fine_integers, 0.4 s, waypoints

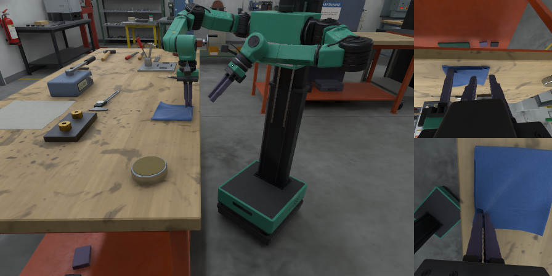R 506 -126 897, 3 2 -100, 66 -75 0, 2. L 504 2 963, 52 -38 -76, 58 81 -1, 24. Camera 1148 578 1280, -64 -59 -49, -69 73 1
50641,-12566,89687,-29265,-11029,-524,192,50448,191,96286,7509,23370,-2869,2379

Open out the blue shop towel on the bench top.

50730,-12548,89601,-29206,-11007,-717,53,48615,-2161,95533,8147,22358,-3532,2380
